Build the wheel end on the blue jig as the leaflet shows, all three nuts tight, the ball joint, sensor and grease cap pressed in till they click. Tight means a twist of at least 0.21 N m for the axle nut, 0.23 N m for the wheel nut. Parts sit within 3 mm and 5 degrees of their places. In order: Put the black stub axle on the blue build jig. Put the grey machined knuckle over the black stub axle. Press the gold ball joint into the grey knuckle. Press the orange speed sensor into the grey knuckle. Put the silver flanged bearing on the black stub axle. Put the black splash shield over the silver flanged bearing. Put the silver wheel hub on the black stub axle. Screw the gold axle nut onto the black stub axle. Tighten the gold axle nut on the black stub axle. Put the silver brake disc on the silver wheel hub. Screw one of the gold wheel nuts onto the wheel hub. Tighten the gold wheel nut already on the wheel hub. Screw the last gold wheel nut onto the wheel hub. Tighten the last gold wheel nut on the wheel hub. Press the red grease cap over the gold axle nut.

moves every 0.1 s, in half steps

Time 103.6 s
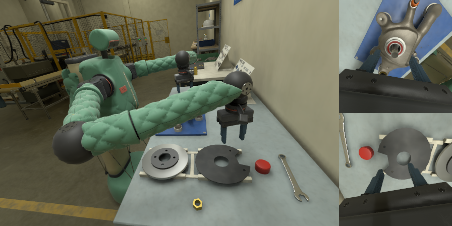C527 R549597371500600501401500488060e426557340 L516587488500600499403500475072e536550611

R490502462502502501500 L517486437498504499500e510492434
R490504460 L521500424498504499500
R490504462500502500500 L519502423498504499500
R489502464500502500500 L519502423498506499500
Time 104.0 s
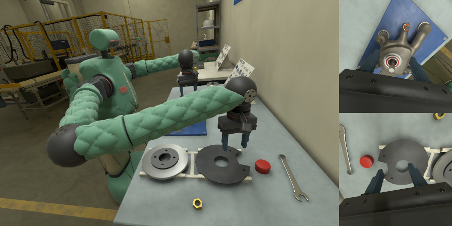C527 R547598362499600503401500489060e423558339 L520586472500600499402500478072e538549596

R489500464503502499500 L519502423498506499500
R490502462503502499500 L520504421498504499500
R490504462502502501500 L521504424496504498500
R490506466 L523504424496506498500e497504423
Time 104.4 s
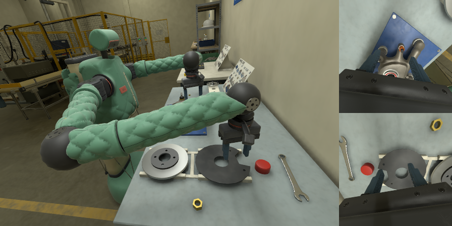C527 R545600353499600504400500491060e420558337 L525587455500600498402500482072e538549580

R491508472500502500500 L524502427
R491512478 L521500424496504498500
R493520483500502500500 L520504421496506498500
R496528489 L523502420
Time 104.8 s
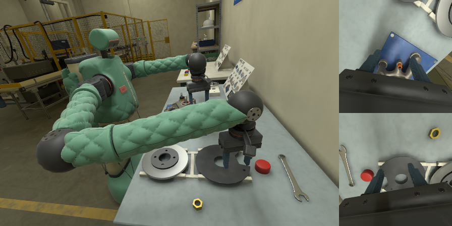C527 R543603347499600505400500492060e417559337 L530588438500600497401500486072e537549565

R496532494 L525502421496504498500e483504414
R496534500e512512503 L521502424496504498500
R498536504 L520500425496506498500
R498536504501500498500 L520502425
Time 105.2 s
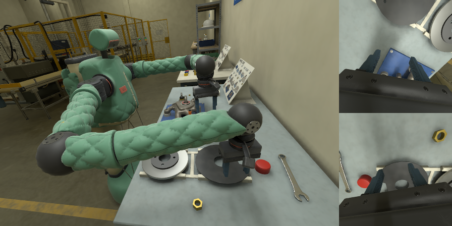C527 R543612346499600505400500492060e417561337 L536589420500600495401500489072e533548549

R498538504 L519510432498504499500
R498528504 L513530449
R498516504 L508550470
R498506504 L505566489e492540476
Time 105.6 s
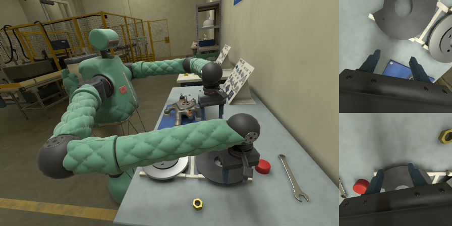C527 R543619346500600505400500492060e416563336 L539596408500600495400500491072e530553537

Re517506506 L503574499498502499500
L499578502e495552487
Re515496505 L497572501498500499500
L498566504
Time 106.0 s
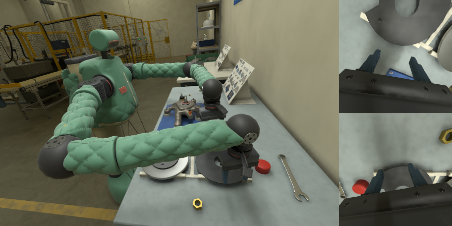C527 R543620346499600505400500492060e416564336 L539614407500600495400500492072e530561537

L501534503
L498520504
hold
hold
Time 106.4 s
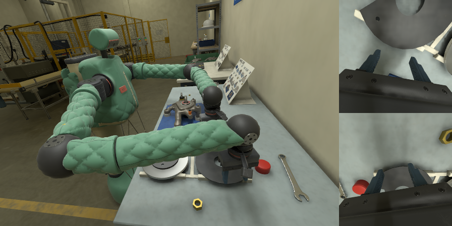C527 R543620346500600505400500492060e416563336 L540619407500600494400500492072e530564537

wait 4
R498494504
hold
R499494502
hold
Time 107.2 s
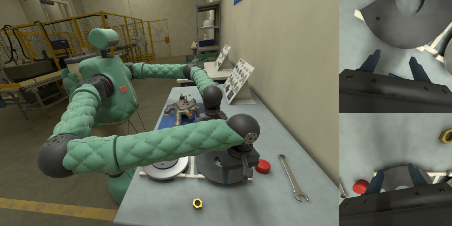C527 R543619346500600505400500492060e416563336 L540619407500600494400500492072e530563538

hold
R498504504500500500512 L496504503
R498512504 L495512502
R496520503 L495522502
R497524501 L496528503
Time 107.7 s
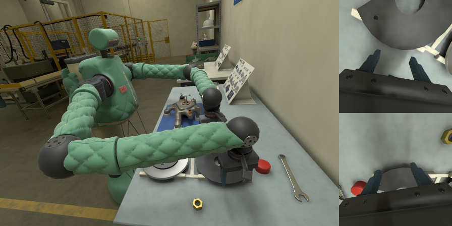C527 R543622347499600506400500492072e416564337 L539622407500600494400500492072e530565537

R499526502499500502500 L496530503
R498526504 L495526502
R498520504 L495518502
R499512502 L496512503
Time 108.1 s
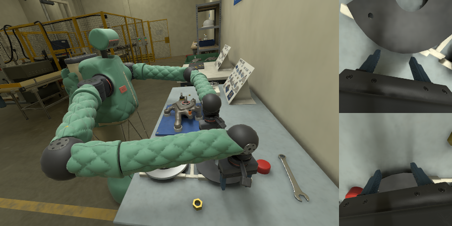C527 R543629347499600505400499492072e417566337 L539628407500600494400500492072e530569537

R497502505 L498504499
R497498510 L498500495
R498496508 L498496495
R498496508 L497496496
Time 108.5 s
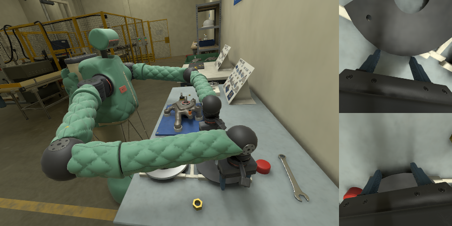C527 R543629347499600505400499492072e417566337 L539629406500600494400500492072e529570536

R498496508 L497496496
L497496496
R497494505 L497496496
R497496505 L499496497
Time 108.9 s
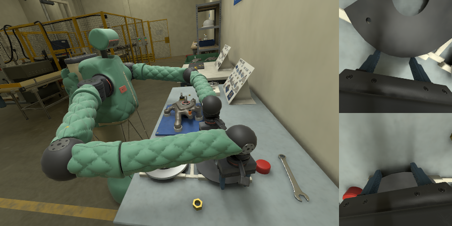C527 R543630348499600505400499493072e417566337 L539629405500600494400500491072e529570535

R498496508 L499496497
L499496497
hold
L497496496
hold
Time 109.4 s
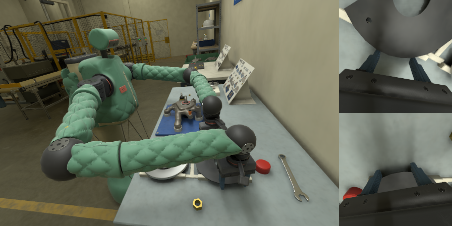C527 R543630348499600504400499493072e417566337 L539629405500600495400500491072e528570535

hold
L499496497
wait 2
L497496496498502499500
hold
R499496511
hold
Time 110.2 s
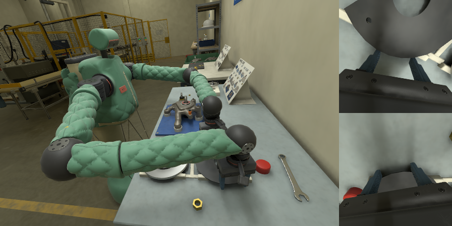C527 R543630348499600504400499494072e417566337 L539629405501600495400500491072e528570534

R498496513503498499500 L498496495498500499500
R498496513503500499500
L499496493
R499496515 L499496493496498500500
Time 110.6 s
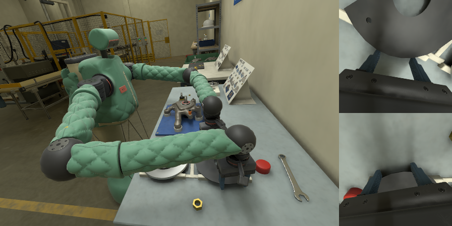C527 R543630348499600504400499494072e416566337 L539629405501600496400500491072e528569534

R501496516503500499500
hold
hold
L497496492496498498500
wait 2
R499490515 L497490492
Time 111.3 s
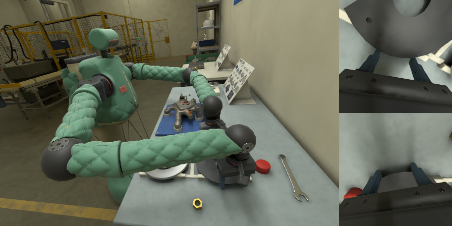C527 R543629348499600504400499494072e416566337 L539629405500600496400500490072e528570534

R499484515 L497484492
R498480517 L496480494
R500478518 L496478494
R500478518 L499478493
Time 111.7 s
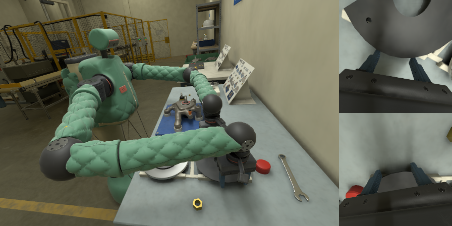C527 R543627348499600504400500494072e416566337 L539627405501600496400500490072e528568534

R498482517 L497478492
R498482517 L497478492
R499482515 L497478492496498500500
R501482516 L497478492
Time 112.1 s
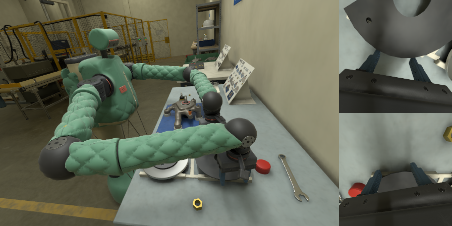C527 R543624348499600504400500494072e416565337 L539624405501600496400500490072e528567534

R499482515 L497480492
L497486492
R498492517
hold
hold
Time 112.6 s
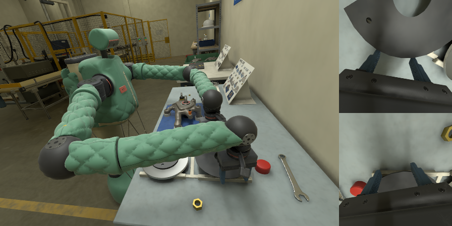C527 R543622348499600504400500494072e416564337 L539622405501600496400500490072e528566534

R496484522 L496484498
R495474529 L496472505e499492497
R493464532e518494504 L493462510
R494458535 L492458512
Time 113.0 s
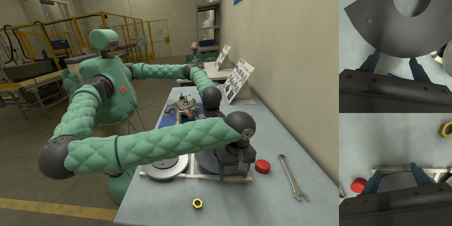C527 R542618350499600504400500494072e416563336 L538618407501600496400500491072e530563536

R494454535 L490454511
R493458537 L490456511
R494458535 L492454512
R493458537 L491454514
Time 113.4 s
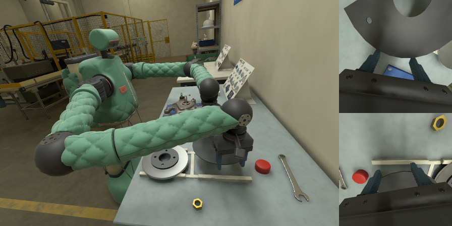C527 R541610354499600503400500494072e416561336 L537610411501600496400501490072e531559540

R493458537 L490456515
R493458539 L492458516
R494464541 L493462519
R491468547 L491468524
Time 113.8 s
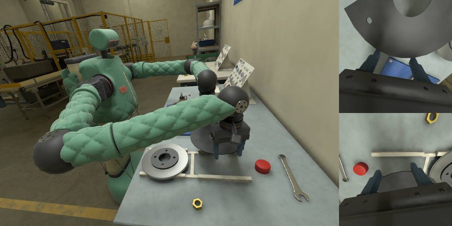C527 R540602360499600504400499494072e416559336 L536602417501600496400501490072e533556545

R491472551 L489472528e505498518
R492474554e517496506 L490474531
R491476556 L489476532
R490474557 L487476532
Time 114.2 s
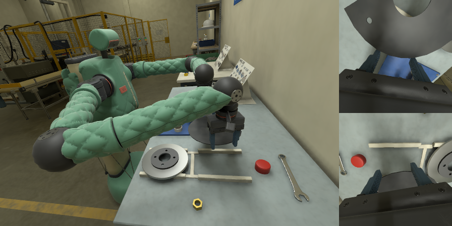C527 R539597368499600503400500494072e416557336 L534598424501600496400501490072e535552553

R488482557 L486480533
R492478554 L490476531
R490476553 L489476532
R490476553 L491474533
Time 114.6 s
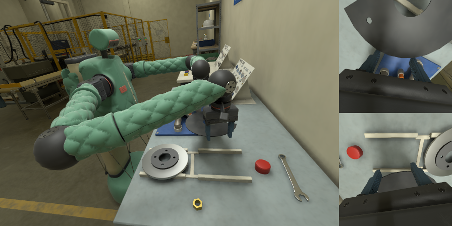C527 R537594376499600504400499494072e417556337 L532594433501600496400501490072e536551561

R489476555 L489474532
R491476556 L489474532
R491476556 L487474532
R489476555 L488476530
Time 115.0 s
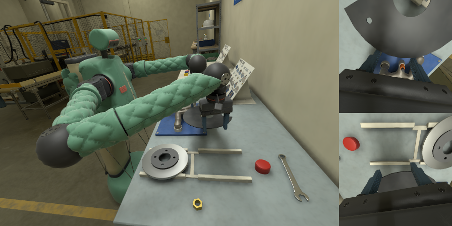C527 R535590385499600503400499494072e419555337 L531590442501600496401501490072e537550569

R489480555 L488480530
R489484555 L490480531
R490488557 L491484533
R489492559e521498508 L490490535e502504528
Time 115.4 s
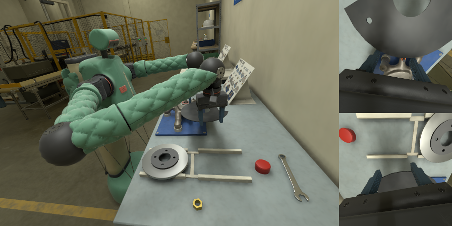C527 R533587393499600503400499494072e421555338 L529587450501600496400501490072e538549576

R488496561 L488494534
R487496560504500500500 L488494534
R487496560 L488494534
R486496562 L488494534
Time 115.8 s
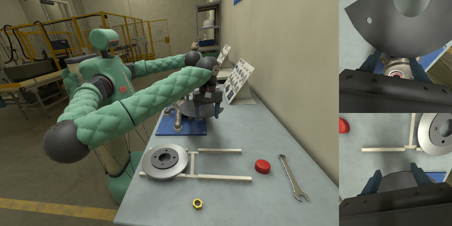C527 R531587402499600503400499494072e423554339 L527587459501600496400501490072e538549585

R486496562 L487494536
R486496562 L487494536
R488494561 L488494534
R488494561 L488496534
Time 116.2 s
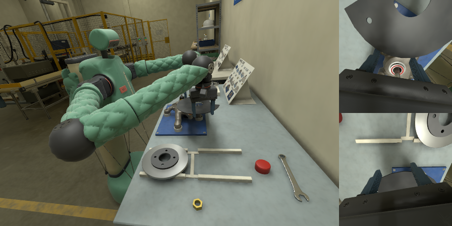C527 R528587412499600503400499494072e426554340 L525587469501600497400501491072e538550594

R489496559 L487496532
R489498559e528500511 L488498534e497508534
R489496559 L488496534
R488494561 L489494537
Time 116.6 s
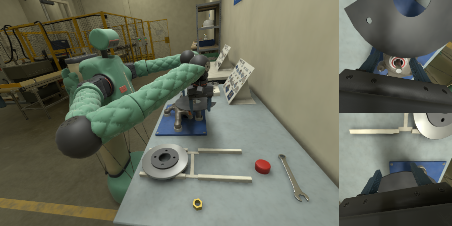C527 R527587421499600503400499494072e430553341 L522587478501600496401501490072e537550603

R487496560 L487494536
R488494558 L485494535
R487494560 L484494534
R487494560 L485496535
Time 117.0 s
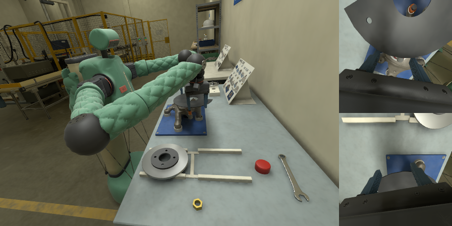C527 R525587431499600503400499493072e435553344 L520587487501600497401501490072e536551612

R488496558 L486496533
R488496558e529500514 L487494532
R488496558 L486496533e491508538
R487494560 L488496534
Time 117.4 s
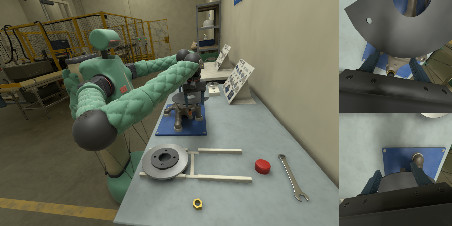C527 R522587440499600503400499493072e439552346 L518587496501600497401501490072e533551621

R487496560 L488494534
R485496559 L486494533
R485498559 L486492533
R485498559 L489492532
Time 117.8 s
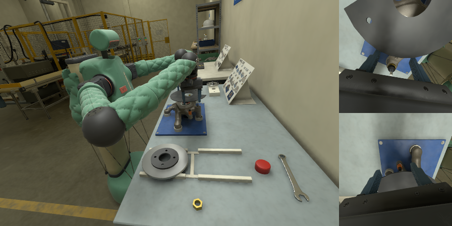C527 R520587449499600503400499494072e445551349 L515587506501600497401501490072e531551630

R487498560 L491494533
R487498560 L491498533
R488500557 L489500532
R489504550e529504518 L490504526
